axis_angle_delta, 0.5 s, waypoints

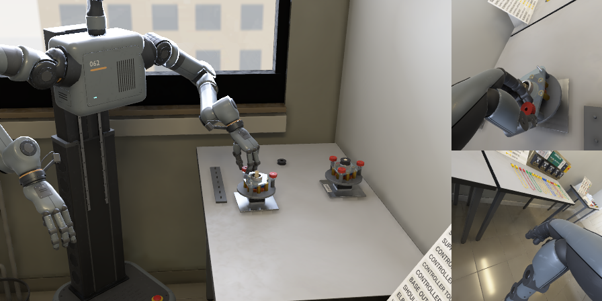R 442 -405 158, 0 0 -100, 100 0 0, 96, tips 17 -13 122, 29 106 123, 6 107 125, -18 107 121. L 456 302 114, 1 5 -100, -100 -2 -1, 19, tips 17 -30 123, 25 -66 124, 6 -65 124, -13 -42 58. Base. Camera 1541 -894 883, -64 65 -40, 71 71 1

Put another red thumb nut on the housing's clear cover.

right position: 0.0 0.0 0.0; thumb: 0.0 0.0 0.0; index: 0.0 0.0 0.0
left position: -0.1 0.2 0.0; rotation: -0.01 0.00 -1.00 45.4; gripper: 0.4; thumb: 0.1 -1.1 -0.3; index: 0.0 0.6 -0.1; middle: 0.0 0.6 -0.2; ring: 0.0 0.0 -0.1
base: 0.0 0.0 0.0
